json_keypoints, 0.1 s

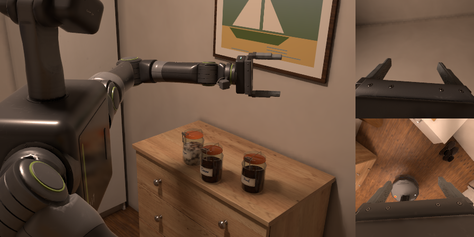R 640 -234 166, 0 0 -100, 0 -100 0, 110. L 586 429 502, 97 -22 5, 9 15 -98, 110. Camera 360 -722 836, -6 92 -38, 100 6 0
{"right": {"points": [640.3, -233.3, 285.8, 639.8, -168.5, 165.6, 639.8, -298.5, 165.9]}, "left": {"points": [469.0, 455.9, 496.1, 591.4, 438.9, 438.1, 580.3, 419.2, 566.1]}}

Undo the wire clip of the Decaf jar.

{"right": {"points": [641.1, -233.5, 287.9, 640.9, -168.6, 167.8, 641.0, -298.6, 168.0]}, "left": {"points": [484.7, 473.5, 483.8, 604.6, 443.1, 426.1, 604.5, 493.1, 546.1]}}
